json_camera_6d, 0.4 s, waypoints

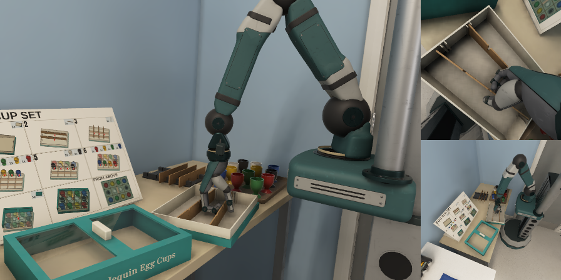R 48 187 893, 56 83 -7, -76 55 36, 8, tips 16 41 123, 24 61 96, 4 68 105. Base. Camera 354, 6 -98 -16
{"arm": {"position": [0.048, 0.187, 0.893], "rotation": [-0.332, 0.148, -0.932, -0.759, 0.545, 0.356], "gripper": 0.008, "thumb": [0.016, 0.041, 0.123], "index": [0.024, 0.061, 0.096], "middle": [0.004, 0.068, 0.105]}, "base": [0.000, 0.000, 0.000]}

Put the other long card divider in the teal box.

{"arm": {"position": [0.047, 0.184, 0.893], "rotation": [-0.332, 0.147, -0.932, -0.759, 0.546, 0.356], "gripper": 0.007, "thumb": [0.015, 0.041, 0.123], "index": [0.024, 0.060, 0.096], "middle": [0.004, 0.067, 0.104]}, "base": [0.000, 0.000, 0.000]}
